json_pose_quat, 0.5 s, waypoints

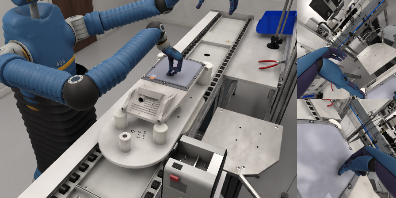R 642 198 222, -8 -3 -100, 94 34 -9, 0, tips 16 30 144, 15 49 142, 6 35 79, -9 32 69. L 795 254 543, 0 0 -100, -100 0 0, 116, tips 15 27 139, 23 -111 142, 6 -111 142, -11 -111 137. Camera 1040 -824 860, -37 72 -59, 89 46 0
{"right": {"position": [0.642, 0.198, 0.222], "rotation": [0.025, -0.573, -0.818, 0.035], "gripper": 0.000, "thumb": [0.016, 0.030, 0.144], "index": [0.015, 0.049, 0.142], "middle": [0.006, 0.035, 0.079], "ring": [-0.009, 0.032, 0.069]}, "left": {"position": [0.795, 0.254, 0.543], "rotation": [0.001, 0.707, -0.707, -0.001], "gripper": 0.116, "thumb": [0.015, 0.027, 0.139], "index": [0.023, -0.111, 0.142], "middle": [0.006, -0.111, 0.142], "ring": [-0.011, -0.111, 0.137]}}

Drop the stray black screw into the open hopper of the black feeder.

{"right": {"position": [0.641, 0.199, 0.259], "thumb": [0.015, 0.032, 0.144], "index": [0.016, 0.048, 0.142], "middle": [0.007, 0.034, 0.077], "ring": [-0.009, 0.032, 0.068]}, "left": {"rotation": [0.000, 0.707, -0.707, -0.001]}}
